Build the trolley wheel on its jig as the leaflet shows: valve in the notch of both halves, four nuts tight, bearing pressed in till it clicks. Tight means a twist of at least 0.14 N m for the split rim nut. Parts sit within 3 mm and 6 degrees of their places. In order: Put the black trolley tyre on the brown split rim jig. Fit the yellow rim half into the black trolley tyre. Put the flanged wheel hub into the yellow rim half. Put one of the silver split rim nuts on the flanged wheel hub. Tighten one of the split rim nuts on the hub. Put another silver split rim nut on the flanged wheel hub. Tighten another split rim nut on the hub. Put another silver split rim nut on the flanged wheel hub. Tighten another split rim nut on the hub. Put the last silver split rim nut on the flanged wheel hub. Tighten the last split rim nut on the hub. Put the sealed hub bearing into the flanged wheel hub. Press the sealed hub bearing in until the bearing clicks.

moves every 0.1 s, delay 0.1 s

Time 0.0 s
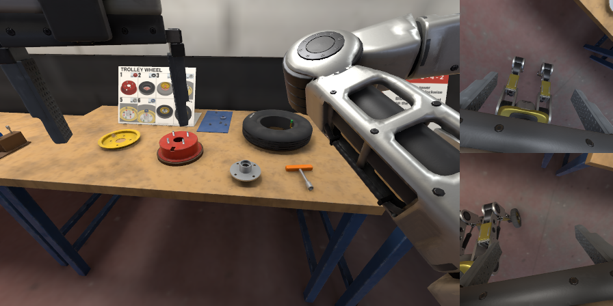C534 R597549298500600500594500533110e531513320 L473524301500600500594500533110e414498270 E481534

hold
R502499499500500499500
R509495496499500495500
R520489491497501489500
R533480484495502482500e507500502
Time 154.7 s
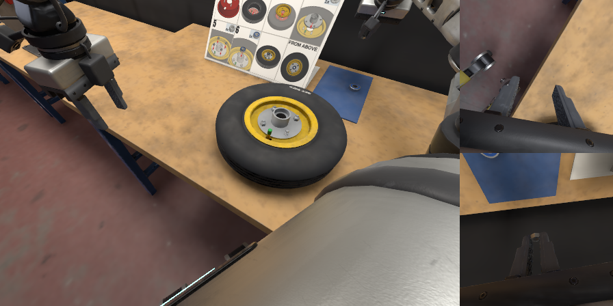C554 R607562420523585548410500544012e595531324 L442567324500600500529500596050e405513262 E468554

R485443493500510500500
R474456487500511499500e492488506
R463487480500512499500e504499497
R456518474500511500500e513506490
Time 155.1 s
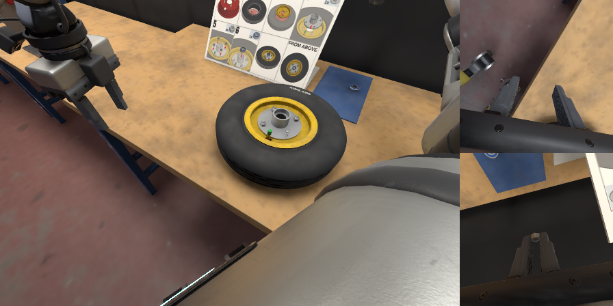C554 R599544416529584545417499556012e592528327 L442568324500600500529500596050e405513262 E468554

R456532466499511500500
R457530459499511501500
R459526453499511501500
R461523450498512501500
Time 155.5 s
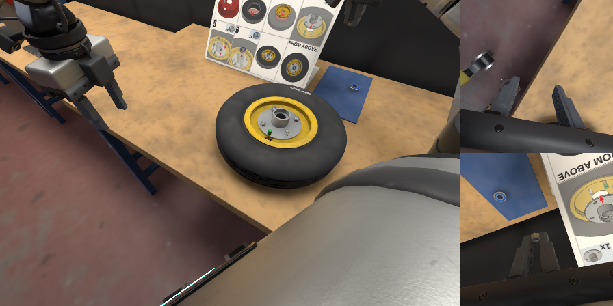C554 R579555398538584539429499570012e599530321 L442567324500600500529500596050e405513262 E468554

R463520447498512501500
R465518447498511500500
R472515456499509500500
R478512467499507500500
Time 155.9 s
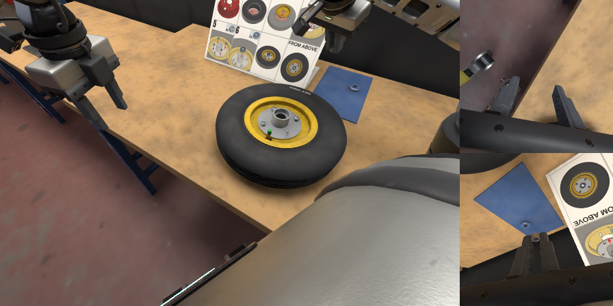C554 R566561379543584533440499580012e600531320 L442567324500600500529500596050e405513262 E468554

R481510472498506501500e497495503 Le500501500
R482509472498505501500e498486503 Le500500500
R482508471499505501500e497483503 Le500500500
R481508470499505500500e495484505 Le500500500
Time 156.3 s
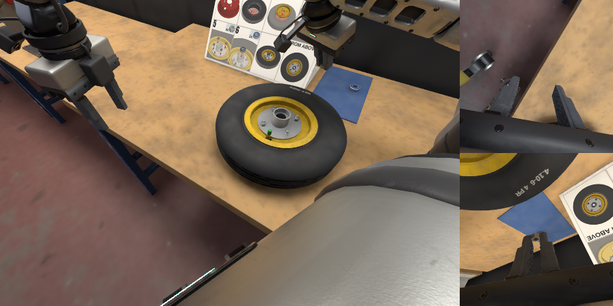C554 R558565365545585528448500585012e599527321 L442567324500600500529500596050e405513262 E468554

R481508470500506500500e492485506
R478509466500507500500e487486510
R472511457499508501500e482486514
R468512450499508500500e473483519
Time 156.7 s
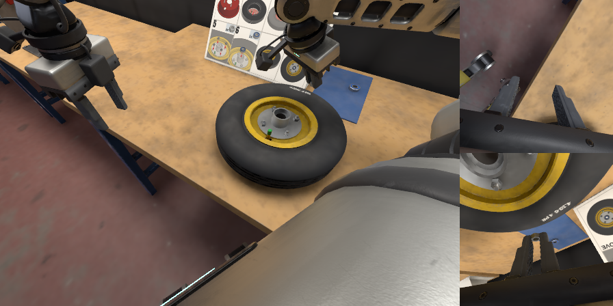C554 R548569350548585524457499590012e593521325 L442567324500600500529500596050e405513262 E468554

R466513449499508500500e466476521
R470512454499508500500e461474519
R478509465499506501500e467478512
R485506477499504501500e478489508
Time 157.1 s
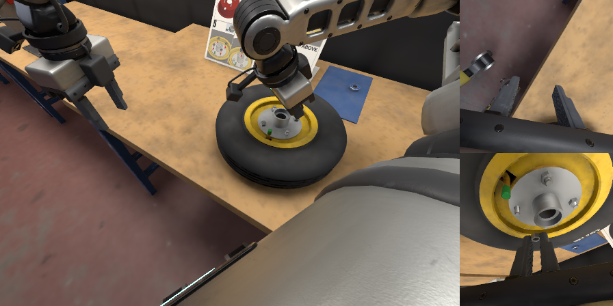C554 R536574331550584519466500594012e578511333 L442567324500600500529500596050e405513262 E468554

R493503489
hold
R499500500
hold
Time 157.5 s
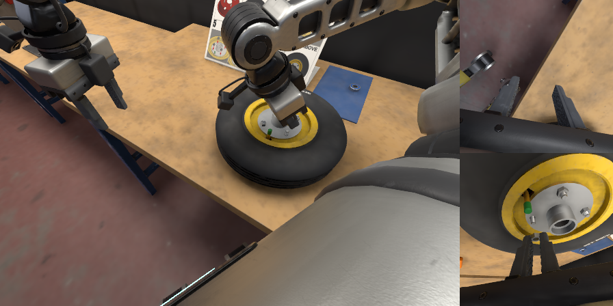C554 R535574328550585517468500595012e575510334 L442567324500600500529500596050e405513262 E468554

hold
hold
R500507500
R500513499
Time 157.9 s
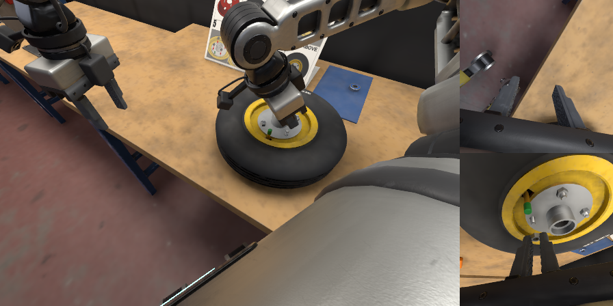C554 R534574328550585517468500595012e575510334 L442567324500600500529500596050e405513262 E468554

R500515499
R500513500
R500510500
R500507500
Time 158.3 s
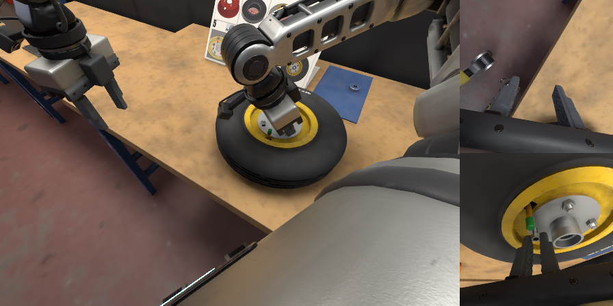C554 R534580328550585517468500595012e574513335 L442567324500600500529500596050e405513262 E468554

R500504500
R500502500
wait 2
R499503500497500510514
R499504500494500520505
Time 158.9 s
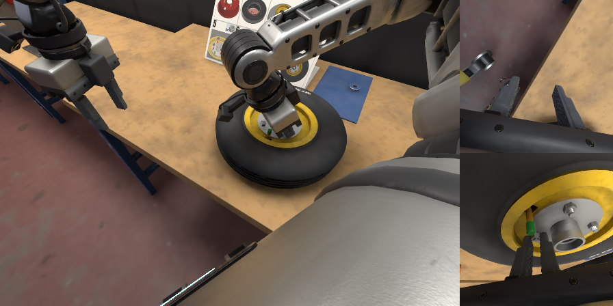C554 R535581328549585517468500595012e577514334 L442567324500600500529500596050e405513262 E468554

R499504500492500525500
R499503501492500524500
R499501500492499524500
R499500499492496522500
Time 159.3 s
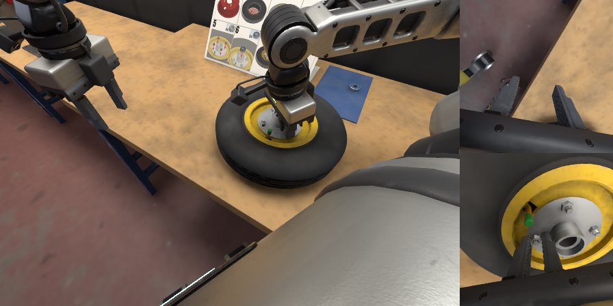C554 R534583328517598506468500595017e599522320 L442567324500600500529500596050e405513262 E468554

R499500499494481514500
R499501500498464505500
R499501500500455500500
R500501500500453499500
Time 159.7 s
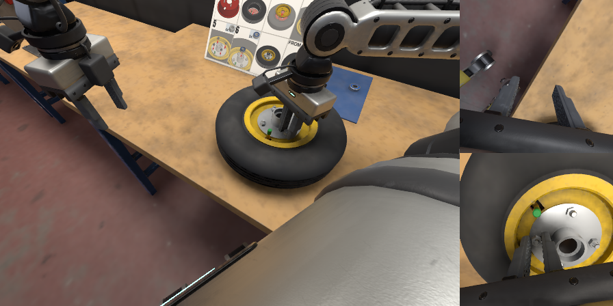C554 R534583328499600500436500577017e605526314 L442567324500600500529500596050e405513262 E468554

R500500500500452500500
R500500500500453500500
R500500500500453500500
R500500500500453500500
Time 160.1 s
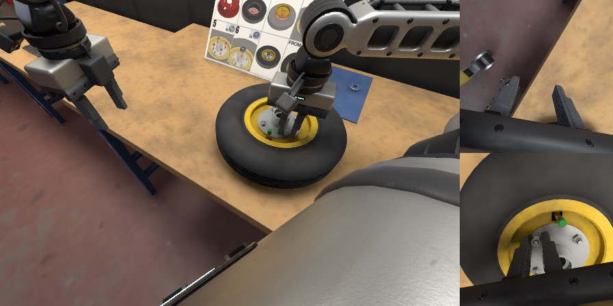C554 R534583328500600500402500518017e604526315 L442567324500600500529500596050e405513262 E468554

R500500500500453500500
R500500500500453500500
R500500500500453500500
R500500500500456500500e500498498
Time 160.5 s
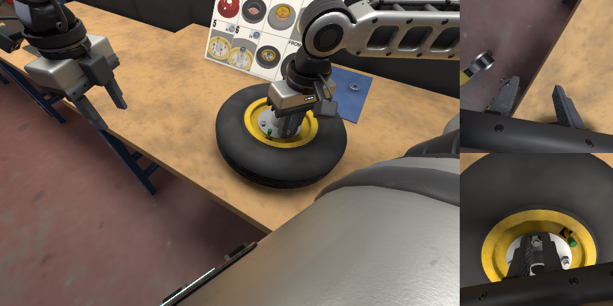C554 R533583328500600500409500458017e604526315 L442567324500600500529500596050e405513262 E468554

R500500500500472500500
hold
hold
R500500500500500500500
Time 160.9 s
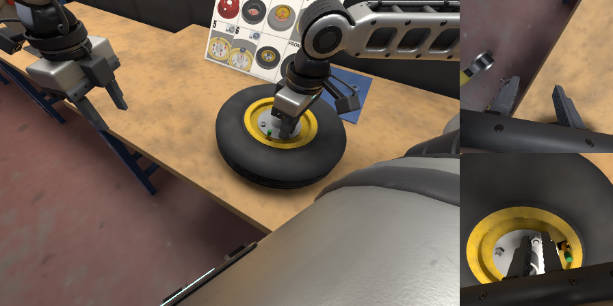C554 R534584328500600500434500425017e604526315 L442568324500600500529500596050e405513262 E468554

hold
R500500500500504500483
R500500500500524500500
R500500500500546500500
R500500500500557500500
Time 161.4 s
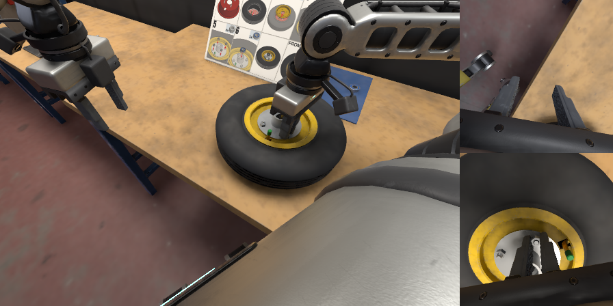C554 R534584328500600500424500435012e604526315 L442568324500600500529500596050e405513262 E468554

R500500500500559500500
R500500500500559500500
R500500500500559500500
R500500500500559500500
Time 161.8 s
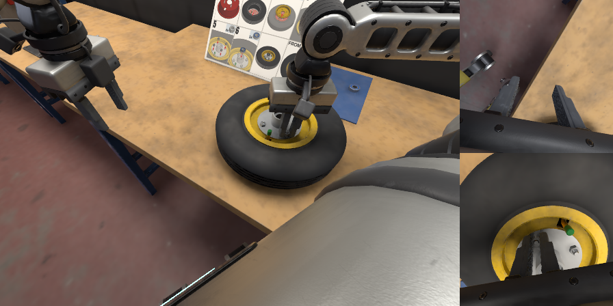C554 R534584328500600500403500525012e605527314 L442567324500600500529500596050e405513262 E468554

R500500500500559500500
R500500500500559500500
R500500500500559500500
R500500500500559500500
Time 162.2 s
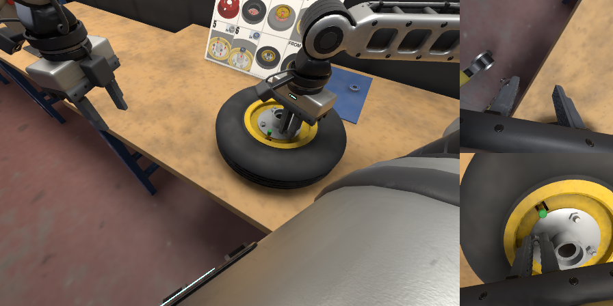C554 R534584328500600500457500590012e605527314 L442568324500600500529500596050e405513262 E468554

R500500500500559500500
R500500500500559500500
R500500500500559500500
R500500500500559500500
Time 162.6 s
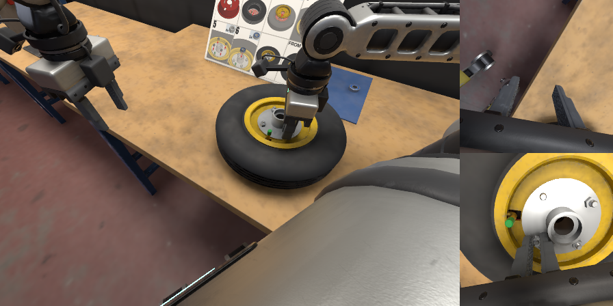C554 R534584327500600500542500591012e605527314 L442568324500600500529500596050e405513262 E468554

R500500500500559500500
R500500500500559500500e500496500 Le501500500
R500500500500559500500
R500500500500559500500
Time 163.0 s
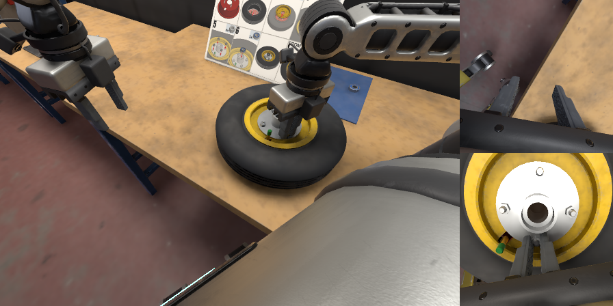C554 R534584327500600500596500526012e605527315 L442568324500600500529500596050e405513262 E468554

R500500500500559500500
R500500500500558500500
R500500500500558500500
R500500500500559500500
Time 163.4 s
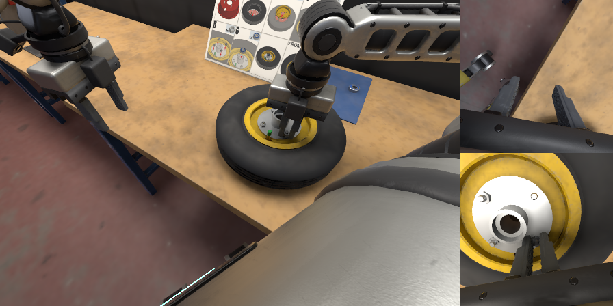C554 R534584327500600500583500444012e604527315 L442568324500600500529500596050e405513262 E468554

R500500500500555500500
R500500500500535500500
R500500500500513500500
hold
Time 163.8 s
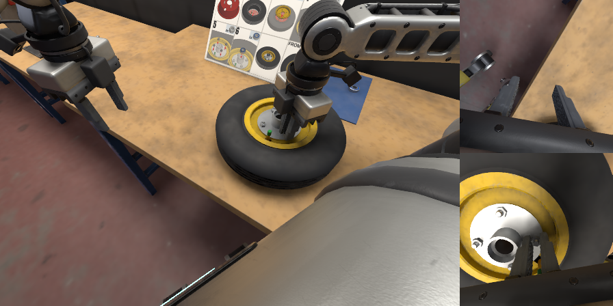C554 R534584327500600500533500406012e604527315 L442568324500600500529500596050e405513262 E468554

hold
R500499500500476500515
R500498500500452500505
R500497500500442500500
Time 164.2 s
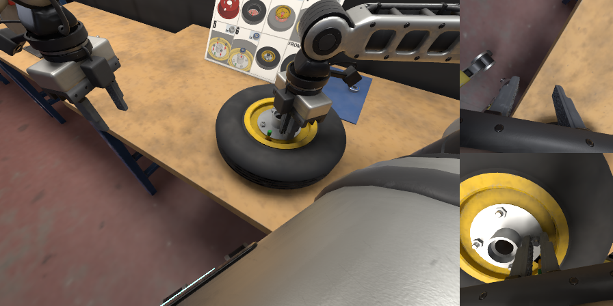C554 R534584327500600500545500411024e605527315 L442568324500600500529500596050e405513262 E468554

R499498501500440500500
R500499500500440500500
R500499500500441500500
R500500500500441500500
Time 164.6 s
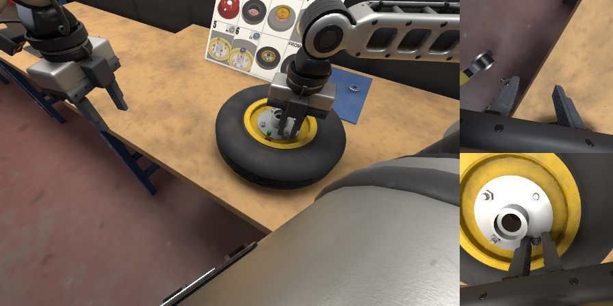C554 R534583328500600500599500487017e605527315 L442568324500600500529500596050e405513262 E468554

R500500500500441500500
R500500500500441500500
R500500500500441500500
R500500500500441500500
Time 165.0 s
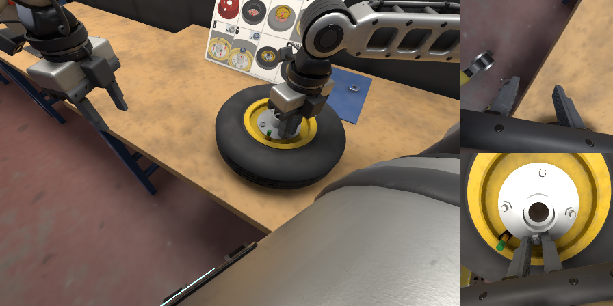C554 R533583328500600500573500568017e605528315 L442568324500600500529500596050e405513262 E468554

R500500500500442500500
R501500500500442500500
R500500500500441500500
R500500500501441500500
